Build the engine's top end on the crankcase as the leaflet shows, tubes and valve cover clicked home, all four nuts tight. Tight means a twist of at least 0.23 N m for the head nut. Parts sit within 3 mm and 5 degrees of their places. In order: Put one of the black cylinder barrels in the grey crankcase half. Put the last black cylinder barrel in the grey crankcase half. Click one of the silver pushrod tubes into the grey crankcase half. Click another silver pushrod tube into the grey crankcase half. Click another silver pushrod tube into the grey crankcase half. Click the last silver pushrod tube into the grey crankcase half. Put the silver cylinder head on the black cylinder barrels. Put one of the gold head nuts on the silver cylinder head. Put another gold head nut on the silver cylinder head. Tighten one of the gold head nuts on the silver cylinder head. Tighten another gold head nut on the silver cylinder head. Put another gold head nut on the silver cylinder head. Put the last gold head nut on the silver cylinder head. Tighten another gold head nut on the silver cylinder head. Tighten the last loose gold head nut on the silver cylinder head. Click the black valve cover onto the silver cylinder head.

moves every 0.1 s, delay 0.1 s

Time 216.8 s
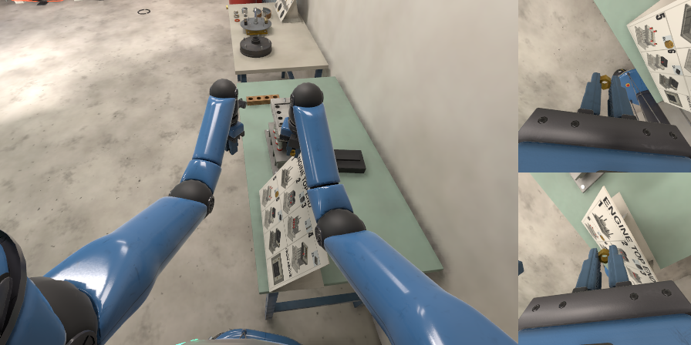C552 R526649388498599514594507468016e540622307 L474660402500600500576500435016e459621325

B509539463
B511547455
B513554448
B515558443
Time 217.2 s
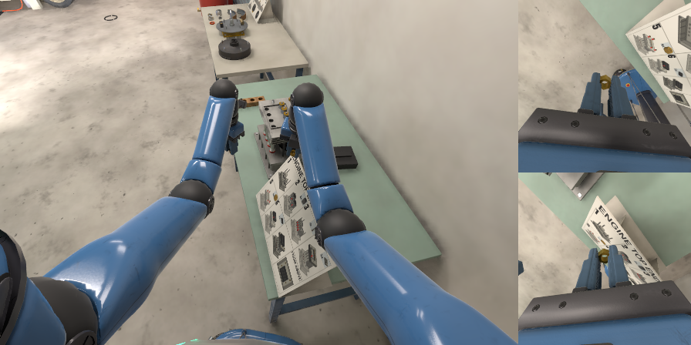C552 R527649388498599514594506468016e543622306 L475660402500600500576500435016e462621323

B516562439
B516563438
B516563438
B516561439
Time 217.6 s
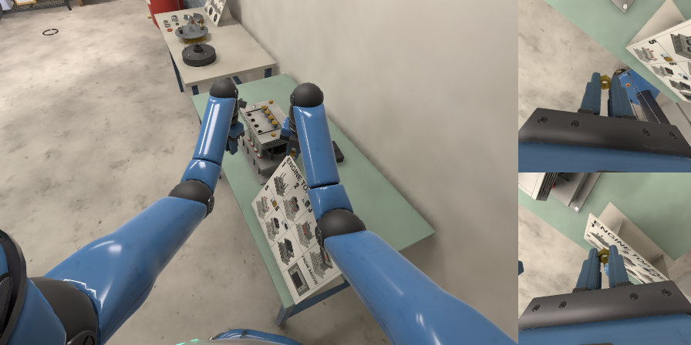C552 R527649388498599514594506468016e542622306 L475660402500600500576500435016e461621325

B515559442
L501500500 B513554448
B511547454
B509539461
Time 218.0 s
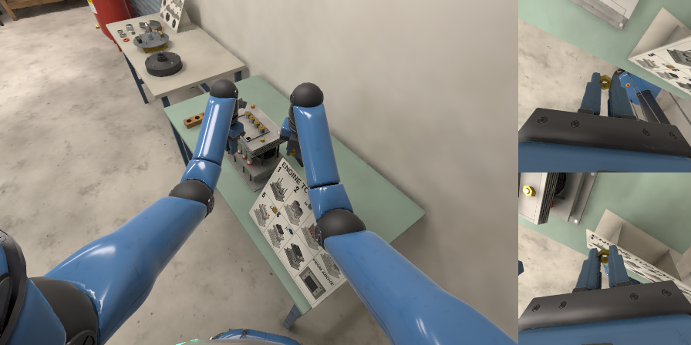C552 R527649388498599514594506468016e543622306 L475661401500600500576500435016e462621324

B507530470
B504521480
B502510490
B502504496
